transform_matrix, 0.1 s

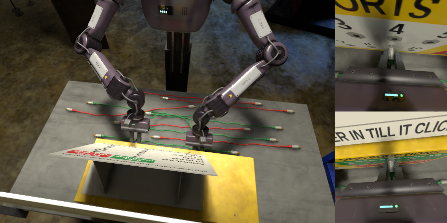R 600 -99 142, 55 0 -83, 1 -100 1, 16. L 595 167 67, 56 1 -83, 1 -100 0, 16. Base. Camera 936 102 956, -54 -9 -84, -15 99 -1
right matrix: 0.833 0.009 0.553 0.600 0.012 -1.000 -0.001 -0.099 0.553 0.008 -0.833 0.142; gripper: 0.016
left matrix: 0.829 0.011 0.559 0.595 0.008 -1.000 0.007 0.167 0.559 -0.001 -0.829 0.067; gripper: 0.016
base: 0.000 0.000 0.000

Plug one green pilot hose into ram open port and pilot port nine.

right matrix: 0.832 0.010 0.555 0.600 0.012 -1.000 0.000 -0.099 0.555 0.006 -0.832 0.142; gripper: 0.000
left matrix: 0.828 0.010 0.560 0.595 0.008 -1.000 0.007 0.167 0.560 -0.001 -0.828 0.067; gripper: 0.000
